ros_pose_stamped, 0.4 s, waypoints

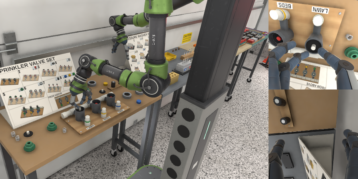R 643 -224 171, 0 0 -100, 100 0 0, 126, tips 0 -75 146, 12 74 147, -12 74 147. L 374 325 111, 9 -13 -99, -3 99 -13, 33, tips 0 19 147, 12 -46 147, -12 -16 147. Camera -432 893 792, 55 -67 -50, -73 -67 11
right_pose: {position: {x: 0.6431, y: -0.2239, z: 0.1711}, orientation: {x: -0.707, y: -0.707, z: 0.001, w: 0.001}}
right_gripper: {position: 0.1261}
right_thumb: {thumb_x: 0.0000, thumb_y: -0.0748, thumb_z: 0.1456}
right_index: {index_x: 0.0115, index_y: 0.0736, index_z: 0.1467}
right_middle: {middle_x: -0.0115, middle_y: 0.0736, middle_z: 0.1467}
left_pose: {position: {x: 0.3738, y: 0.3250, z: 0.1108}, orientation: {x: -0.016, y: 0.997, z: -0.067, w: 0.044}}
left_gripper: {position: 0.0326}
left_thumb: {thumb_x: 0.0000, thumb_y: 0.0189, thumb_z: 0.1472}
left_index: {index_x: 0.0115, index_y: -0.0456, index_z: 0.1469}
left_middle: {middle_x: -0.0115, middle_y: -0.0159, middle_z: 0.1472}

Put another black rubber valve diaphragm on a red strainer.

right_pose: {position: {x: 0.6428, y: -0.2237, z: 0.1713}, orientation: {x: -0.707, y: -0.707, z: 0.000, w: 0.000}}
left_pose: {position: {x: 0.3785, y: 0.3381, z: 0.1131}, orientation: {x: -0.016, y: 0.997, z: -0.061, w: 0.041}}
left_gripper: {position: 0.0305}
left_thumb: {thumb_x: 0.0000, thumb_y: 0.0199, thumb_z: 0.1452}
left_index: {index_x: 0.0115, index_y: -0.0336, index_z: 0.1459}
left_middle: {middle_x: -0.0115, middle_y: -0.0193, middle_z: 0.1462}
